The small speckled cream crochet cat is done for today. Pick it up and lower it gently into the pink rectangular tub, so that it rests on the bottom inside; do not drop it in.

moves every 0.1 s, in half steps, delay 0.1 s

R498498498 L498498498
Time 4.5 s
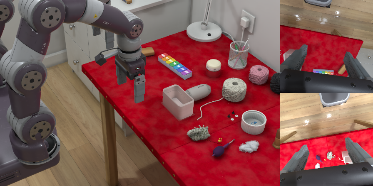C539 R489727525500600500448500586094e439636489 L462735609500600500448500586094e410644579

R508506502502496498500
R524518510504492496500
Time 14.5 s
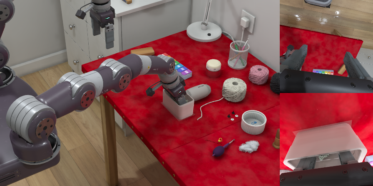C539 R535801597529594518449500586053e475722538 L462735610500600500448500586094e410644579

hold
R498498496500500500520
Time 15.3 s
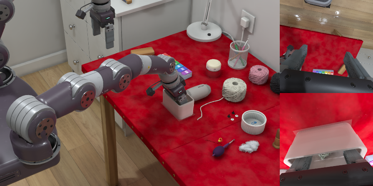C539 R535801597529594518449500586073e476721538 L462735610500600500448500586094e410644579

R494472494
R490458492
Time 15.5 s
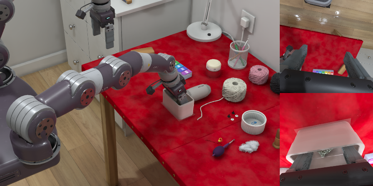C539 R535798597530594518449500586073e476718538 L462735610500600500448500586094e410644579

R484448490
R474440484
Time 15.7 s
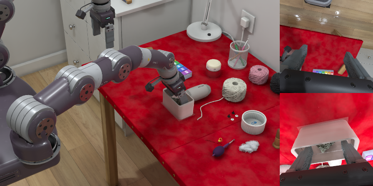C539 R534794596530594518449500586073e476712538 L462735610500600500448500586094e410644579

R464438476
R458442472
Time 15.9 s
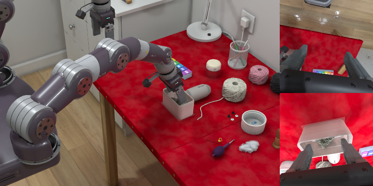C539 R531787594530594518449500586073e474702538 L462735610500600500448500586094e410644579

R458450472
R462456476
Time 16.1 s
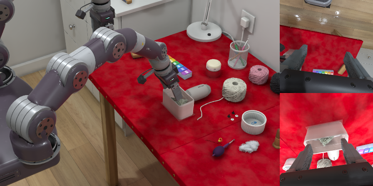C539 R526781592530594518449500586073e472692536 L462735609500600500448500586094e410644579

R468462480
R474470484
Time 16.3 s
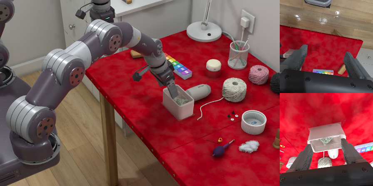C539 R522777589530594518449500586073e469684535 L462735609500600500448500586094e410644579

R480476486
R488486490
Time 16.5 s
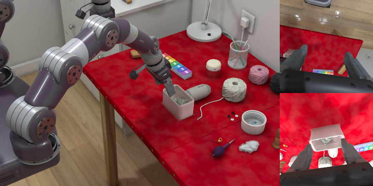C539 R520774588530594518449500586073e468680533 L462735610500600500448500586094e410644579

hold
hold
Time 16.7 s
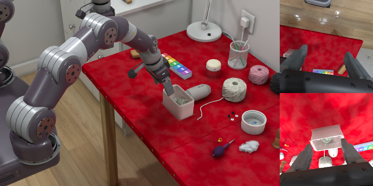C539 R519773587530594518449500586073e467678533 L462735609500600500448500586094e410644579

hold
hold
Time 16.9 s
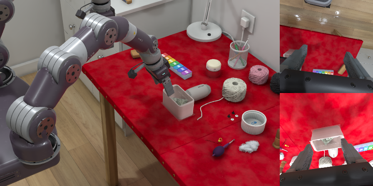C539 R519773587529594518449500586073e467678533 L462735610500600500448500586094e410644579

hold
hold
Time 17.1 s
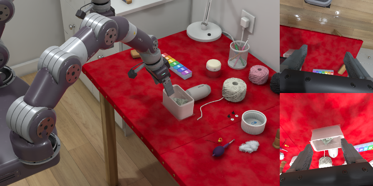C539 R519773587529594518449500586073e467678533 L462735610500600500448500586094e410644579

hold
hold
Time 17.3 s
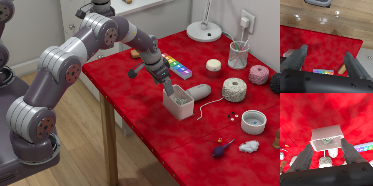C539 R519773587529594518449500586073e467678533 L462735609500600500448500586094e410644579

hold
hold
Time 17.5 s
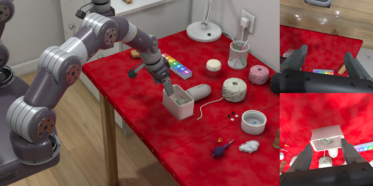C539 R519773587529594518449500586073e467678533 L462735610500600500448500586094e410644579

hold
hold
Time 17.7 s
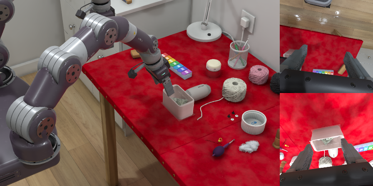C539 R519773587529594518449500586073e467678533 L462735610500600500448500586094e410644579

done
